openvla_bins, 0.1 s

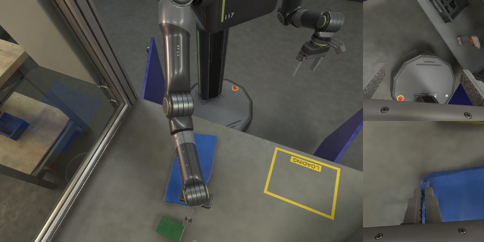R 56 312 879, 6 43 90, -96 -21 16, 4. L 530 -221 980, -9 68 73, -91 25 -34, 110. Camera 1666, -9 -46 -88

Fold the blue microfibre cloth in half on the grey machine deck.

121 124 122 133 122 131 0 128 127 128 128 128 128 255
